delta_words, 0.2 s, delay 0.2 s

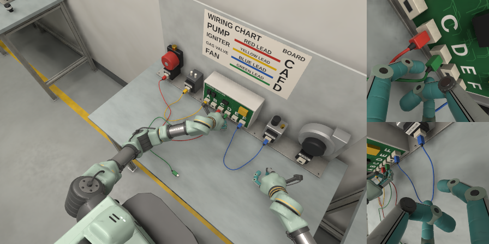R 303 889 307, 6 67 74, -5 74 -67, 35, tips 0 28 103, 22 12 147, -21 12 147. L 169 976 613, 49 67 55, 43 -74 52, 25, tips 0 -28 101, 15 -6 142, -17 -7 142. Base. Camera 1896, -3 85 52, 100 3 0

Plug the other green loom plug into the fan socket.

R right 0t500500499i500500500m500500500 L right 0 open 11t500499501i507493505m495495505 B500500500
